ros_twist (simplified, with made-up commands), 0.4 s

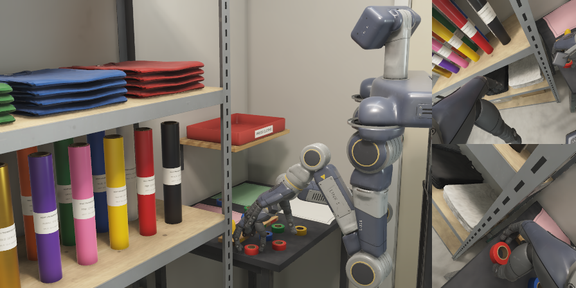R 440 -96 777, 0 0 -100, 100 0 0, 51, tips 15 14 124, 24 81 126, 6 79 126, -10 40 66, -21 39 60. L 334 141 946, 0 0 -100, -100 0 0, 96, tips 15 12 123, 21 -106 124, 4 -106 125, -13 -107 122, -28 -104 102. Base. Camera 116 1487 1490, 26 -94 -22, -97 -26 -2

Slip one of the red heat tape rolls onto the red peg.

right_twist: {linear: {x: 0.000, y: 0.000, z: 0.000}, angular: {x: 0.00, y: 0.00, z: 0.00}}
right_gripper: {position: 0.027}
right_thumb: {thumb_x: 0.000, thumb_y: -0.001, thumb_z: -0.001}
right_index: {index_x: 0.000, index_y: -0.017, index_z: -0.001}
right_middle: {middle_x: 0.000, middle_y: -0.008, middle_z: 0.000}
right_ring: {ring_x: 0.000, ring_y: 0.000, ring_z: 0.000}
right_little: {little_x: 0.000, little_y: 0.000, little_z: 0.000}
left_twist: {linear: {x: 0.000, y: 0.000, z: 0.000}, angular: {x: 0.00, y: 0.00, z: 0.00}}
left_gripper: {position: 0.096}
left_thumb: {thumb_x: 0.000, thumb_y: 0.000, thumb_z: 0.000}
left_index: {index_x: 0.000, index_y: 0.000, index_z: 0.000}
left_middle: {middle_x: 0.000, middle_y: 0.000, middle_z: 0.000}
left_ring: {ring_x: 0.000, ring_y: 0.000, ring_z: 0.000}
left_little: {little_x: 0.000, little_y: 0.000, little_z: 0.000}
cmd_vel: {linear: {x: 0.000, y: 0.000}, angular: {z: 0.000}}
